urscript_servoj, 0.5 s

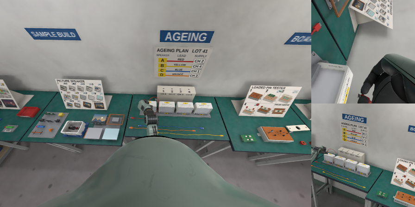R joints -4 -8 117 15 -46 -79, 612 54 950, 73 -35 -58, 48 87 8, 0, tips 22 41 128, 25 67 131, 8 53 81, -13 50 72. Torso joints 706. Base. Camera 102 -1 1676, 58 -1 -81, -2 -100 0
servoj([-0.0669, -0.1380, 2.0500, 0.2616, -0.8008, -1.3702])
rq_move(255)
set_thumb([0.022, 0.041, 0.128])
set_index([0.025, 0.067, 0.131])
set_middle([0.008, 0.053, 0.081])
set_ring([-0.013, 0.050, 0.072])
set_torso([0.706])
set_base([0.000, 0.000, 0.0000])

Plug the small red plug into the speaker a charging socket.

servoj([-0.1235, -0.1200, 2.1332, -0.1714, -1.0460, -0.6559])
rq_move(254)
set_thumb([0.023, 0.045, 0.126])
set_index([0.025, 0.064, 0.129])
set_middle([0.008, 0.053, 0.080])
set_ring([-0.013, 0.050, 0.070])
set_base([0.000, 0.000, 0.0002])
